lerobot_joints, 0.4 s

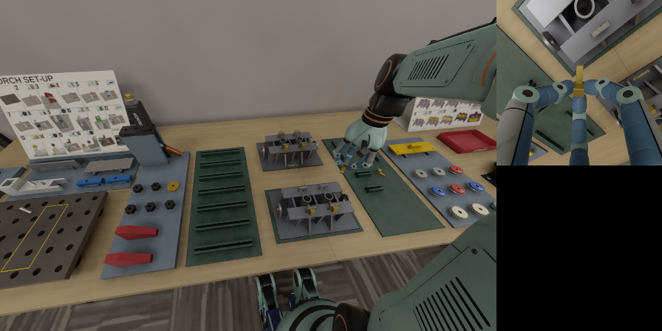R joints 25 -1 104 6 70 -48, 352 -149 145, -5 3 -100, 93 36 -3, 8, tips 0 -15 145, 12 7 145, -6 4 143. Torso joints 146. Base. Camera 60 199 536, 64 -9 -77, -14 -99 0
{"j1.pos": 24.9, "j2.pos": -1.3, "j3.pos": 104.3, "j4.pos": 5.8, "j5.pos": 69.8, "j6.pos": -48.1, "grip.pos": 5, "thumb_x.pos": 0.0, "thumb_y.pos": -14.5, "thumb_z.pos": 145.4, "index_x.pos": 12.3, "index_y.pos": 6.7, "index_z.pos": 145.1, "middle_x.pos": -6.1, "middle_y.pos": 3.7, "middle_z.pos": 143.3, "t1.pos": 146.0, "forward.pos": 0.0, "left.pos": 0.0, "turn_left.pos": 0.0}

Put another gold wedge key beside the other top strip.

{"j1.pos": 19.6, "j2.pos": -1.7, "j3.pos": 105.5, "j4.pos": 4.2, "j5.pos": 69.2, "j6.pos": -59.5, "grip.pos": 0, "thumb_x.pos": 0.5, "thumb_y.pos": -3.0, "thumb_z.pos": 139.5, "index_x.pos": 0.4, "index_y.pos": -4.1, "index_z.pos": 137.1, "middle_x.pos": -0.5, "middle_y.pos": -0.3, "middle_z.pos": 139.8, "t1.pos": 146.0, "forward.pos": -0.1, "left.pos": -0.2, "turn_left.pos": 0.0}
